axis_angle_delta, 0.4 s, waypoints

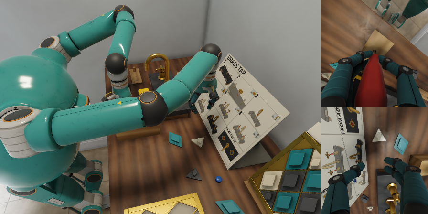R 632 -76 145, 0 0 -100, -100 -1 0, 44, tips 0 -31 146, 12 30 147, -12 30 147. L 321 -18 123, 0 1 -100, -53 85 0, 11, tips 0 15 145, 12 -12 146, -12 -14 146. Base. Camera 342 -656 692, 15 74 -65, 98 -21 -2

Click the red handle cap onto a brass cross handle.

right position: 0.0 0.1 0.1; rotation: -0.32 0.93 -0.20 0.2; gripper: 4.4; thumb: 0.0 0.0 0.0; index: 0.0 0.0 0.0; middle: 0.0 0.0 0.0
left position: 0.0 0.0 -1.6; rotation: -0.54 -0.83 -0.15 0.1; gripper: 0.0; thumb: 0.0 -1.4 -0.6; index: 0.0 1.0 -0.4; middle: 0.0 1.0 -0.4
base: 0.0 0.0 0.0
